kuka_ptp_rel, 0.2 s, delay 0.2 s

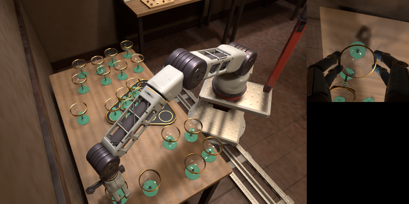R joints 23 61 57 0 62 95, 973 -296 95, 0 0 -100, -47 -88 0, 74, tips 19 -46 147, 18 44 147, -18 44 147, -18 -46 147. Torso joints 380. Base. Camera 1179 -32 927, -61 -28 -75, -39 92 -2

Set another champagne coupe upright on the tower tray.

GRIP(56.2)
SET_thumb({thumb_x 0.0, thumb_y 0.3, thumb_z 0.0})
SET_index({index_x 0.0, index_y -0.8, index_z 0.2})
SET_middle({middle_x 0.0, middle_y -1.3, middle_z -0.5})
SET_ring({ring_x 0.0, ring_y 1.3, ring_z -0.5})
